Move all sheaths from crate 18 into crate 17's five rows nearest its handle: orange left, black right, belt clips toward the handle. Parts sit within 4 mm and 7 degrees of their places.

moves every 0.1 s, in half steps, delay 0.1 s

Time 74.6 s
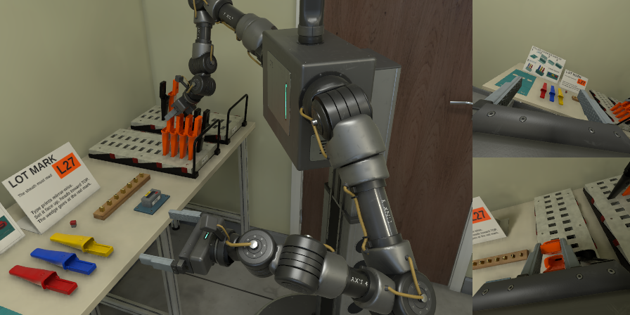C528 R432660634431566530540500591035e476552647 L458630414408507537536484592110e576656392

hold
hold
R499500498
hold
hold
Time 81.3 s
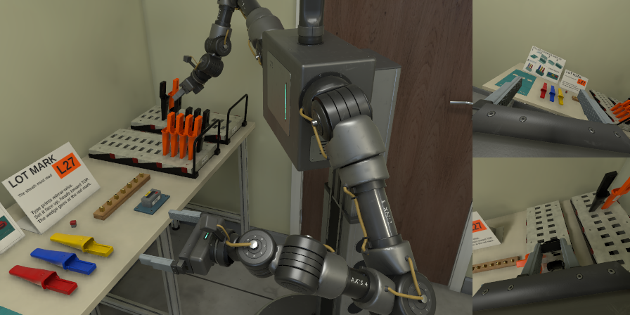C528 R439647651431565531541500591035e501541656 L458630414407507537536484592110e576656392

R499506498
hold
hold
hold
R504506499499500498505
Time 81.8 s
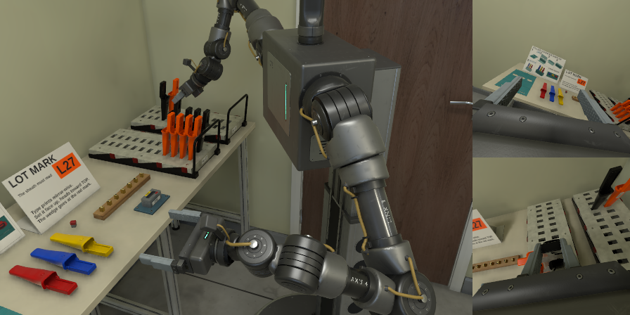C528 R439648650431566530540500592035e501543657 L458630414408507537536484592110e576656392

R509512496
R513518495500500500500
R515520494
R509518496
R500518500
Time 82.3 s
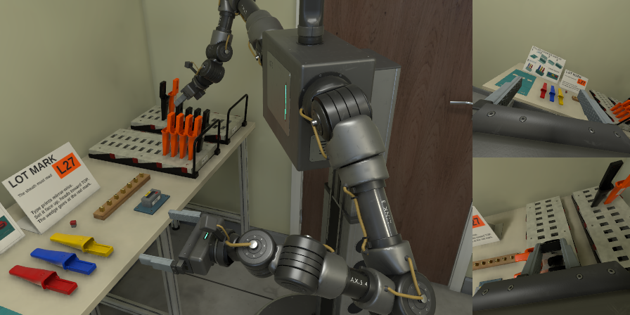C528 R441651649431566530540500592035e502547660 L458630414408507537536484592110e576656392

R493524503
R491530504
R491532504e497534514
R494526502
R496516501
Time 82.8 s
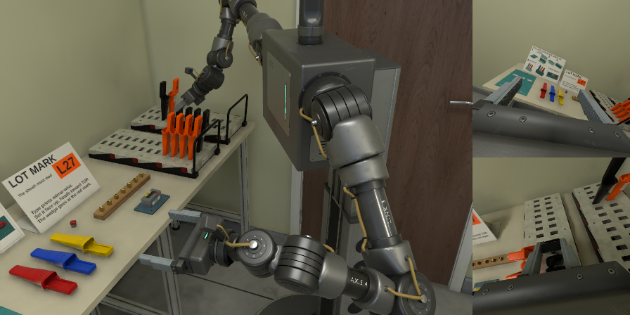C528 R440658650431566530540500591035e503554663 L458630414408507537536484592110e576656392

hold
hold
hold
hold
R500500500500500500514
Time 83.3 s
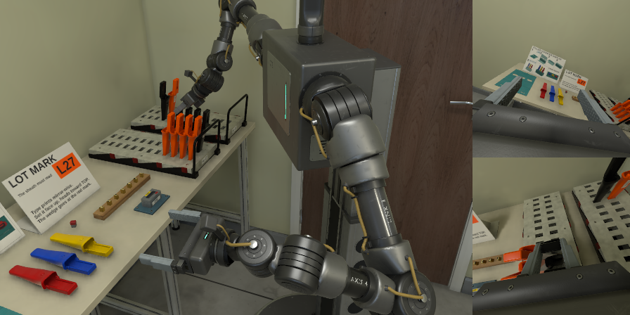C528 R439660650431566530540500591035e502557664 L458630414408507537536484592110e576656392

hold
hold
hold
R500496500
R500478500
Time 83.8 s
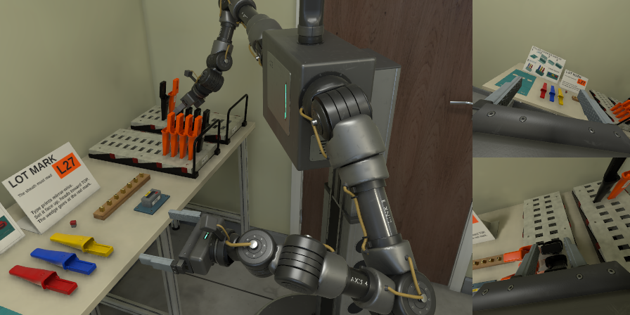C528 R439660650431566530540500591049e502557664 L458630414408507537536484592110e576656392

R499458503
R496438510
R494434524500500500504
R493446557e509430468
R492468592e519458484
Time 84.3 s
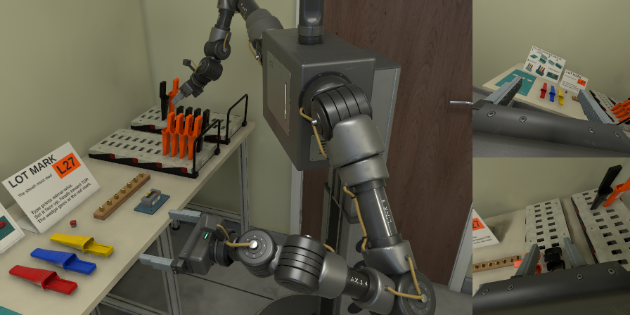C528 R439648653431566530540500592053e502543658 L458630414407507537536484592110e576656392

R488488621501500502500e522486500
R488500636e519506510
R490504640
R490504640
R490504636
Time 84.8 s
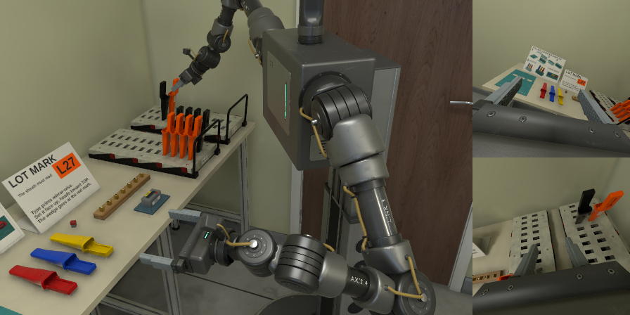C528 R435646687431566530540500592053e507541659 L458630414408507537536484592110e576656392

R490504636
R489504638501502502500
R490506640e502568527
R489508634e500580528
R486510626503500501500e500592526
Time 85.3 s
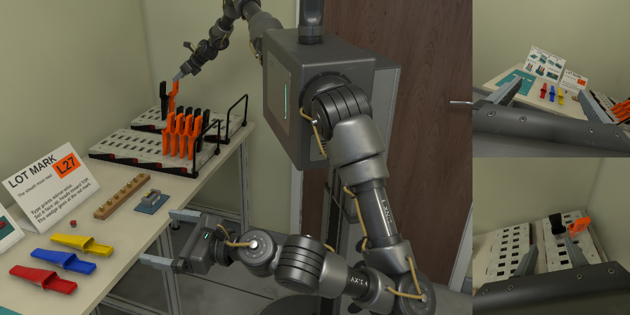C528 R432647720430565530540501592053e508556665 L458630414408507537536484592110e576656392

R485514607
R487518585
R488522556
R489520532501502502500
R494514513
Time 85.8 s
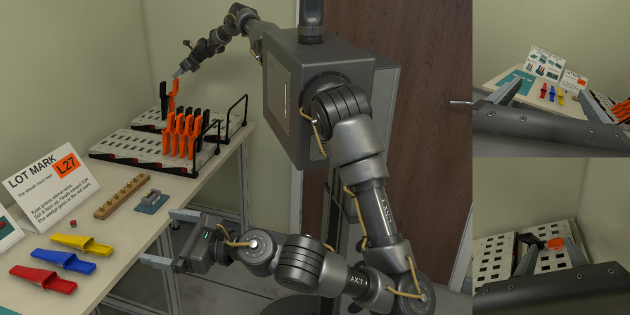C528 R429651738430565530540500592053e508575669 L458630414408507537536484592110e576656392

hold
hold
hold
hold
R491514504
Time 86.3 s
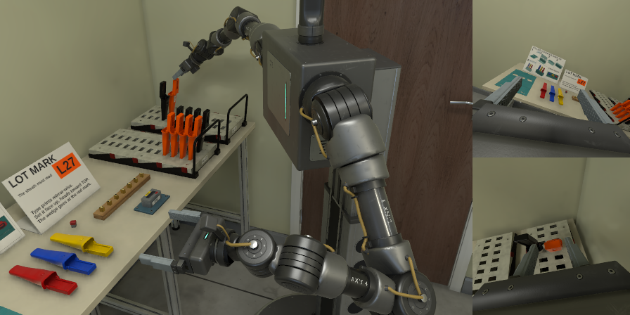C528 R429652739430564531540500592053e509579669 L458630414408507537536484592110e576656392

R484528509
R485534510502502499500
R492528512
R491524506500500500460
R492518497498498501460
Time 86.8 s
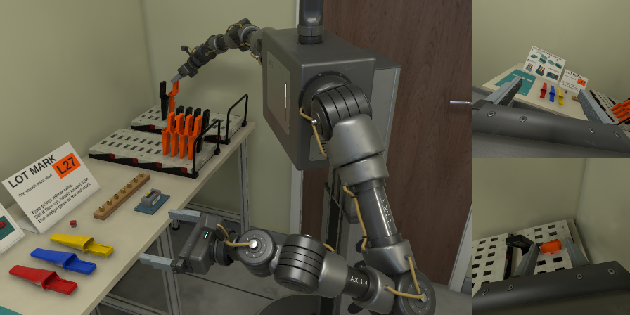C528 R426658742430564532541499591053e510591670 L458630414408507537536484592110e576656392

R493506494500498500460
R499500498501500497464
R502498499
R505488502
R509476505500502500500
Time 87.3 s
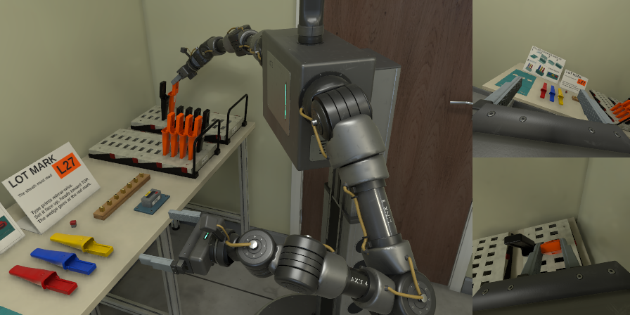C528 R425659741430564531540500591035e509596669 L458630414408507537536484592110e576656392

R507466501
R504462494502500499500
R504458488e474408493
R510452487
R521456478
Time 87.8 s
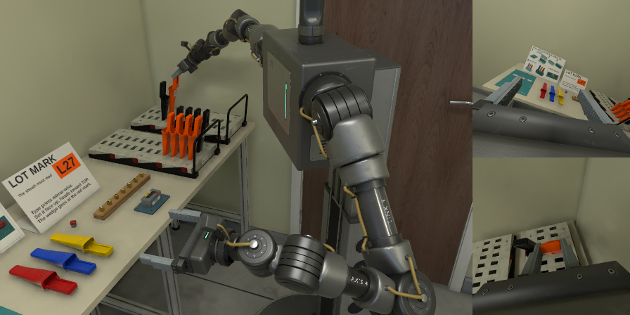C528 R426651740430564532541499591035e508582669 L458630414407507537536484592110e576656392

R537460468
R549474450
R550488430
R533498405
R506502381
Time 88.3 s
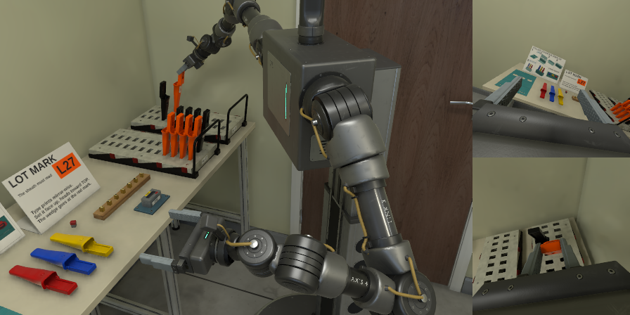C528 R436644729430564532541499591035e507560666 L458630414407507537536484592110e576656392

R483502367497498499500
R474502360e477440468
R474502360
R474502360
R474502362
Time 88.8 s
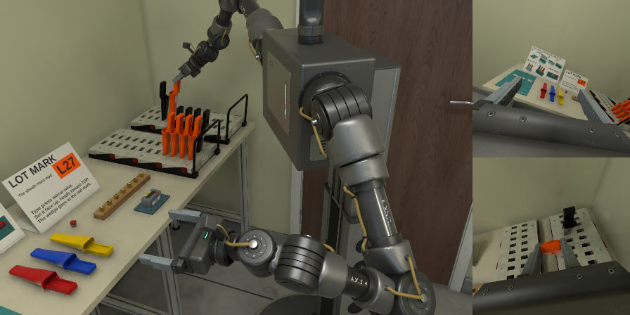C528 R433644697430564531541500591035e504544659 L458630414407507537536484592110e576656392

R475500363e471474475
R474500362e463478472
R474500362e453484469
R475500363499500498500
R476500370
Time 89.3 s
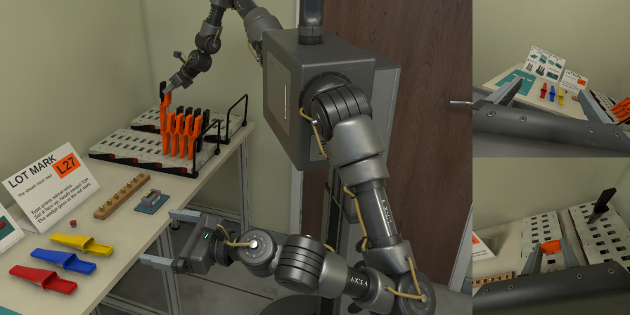C528 R427644663430564531541500591035e496538652 L458630414407507537536484592110e576656392

R479504383e422492445
R483510403e422498445
R488516434e443512467
R492522460e469524493
R496520484
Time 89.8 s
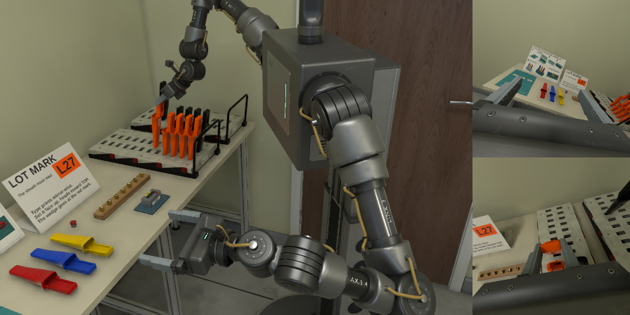C528 R423646639431565531541500591035e479537641 L458630414407507537536483592110e576656392

hold
hold
hold
hold
hold
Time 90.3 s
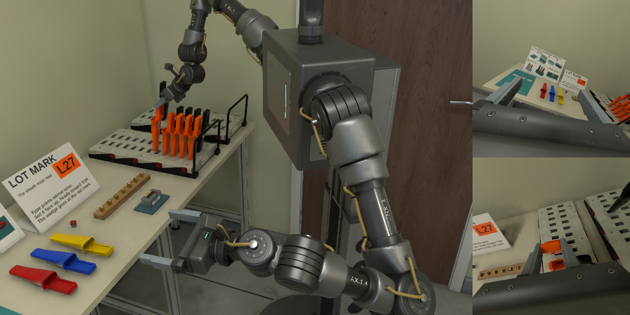C528 R422648638430565531541500591035e477540641 L458630414408507537536484592110e576656392

R501500502
R501500504
hold
hold
hold
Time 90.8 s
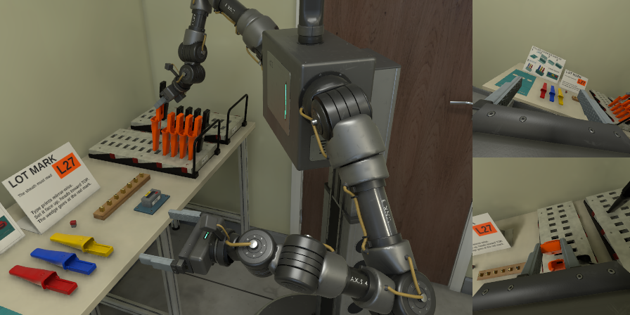C528 R422648638430565531541500591035e478540642 L458630414408507537536484592110e576656392

R506504498500498500505
R509510496
R515516494
R515518494
R509518494
R499518498
